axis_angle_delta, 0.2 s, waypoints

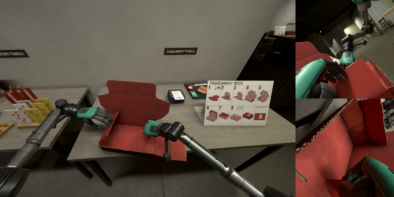R 465 -62 829, 50 -13 -85, 28 96 2, 0, tips 15 42 123, 20 55 126, 1 51 124, -13 49 122, -27 48 109. L 473 193 909, -13 -59 -80, 17 78 -61, 70, tips 15 -5 124, 21 -92 125, 4 -89 125, -13 -90 122, -27 -91 109. Base. Head -5 35. Camera 116 -7 1367, 77 -7 -63, -9 -100 1

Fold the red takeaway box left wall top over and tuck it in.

right position: 0.0 -0.3 -1.1; rotation: -0.45 0.89 -0.11 0.9; thumb: 0.6 3.8 -2.3; index: -0.1 -2.4 -1.2; middle: 0.3 -1.0 -0.6; ring: 0.1 -0.4 -0.2; little: 0.0 0.0 0.0
left position: 0.0 -0.7 -0.9; rotation: -0.93 0.35 0.00 0.9; gripper: 7.6; thumb: 0.0 0.3 0.0; index: -0.1 -0.5 0.0; middle: 0.0 -0.2 0.0; ring: 0.0 -0.2 0.0; little: 0.0 -0.2 -0.1
